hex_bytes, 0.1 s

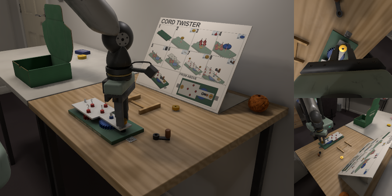R -73 334 661, 0 100 0, -25 0 -97, 25. Camera 383, -1 38 93, 100 2 0

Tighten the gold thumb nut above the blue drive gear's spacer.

8027FD8007FF8009EFFFF
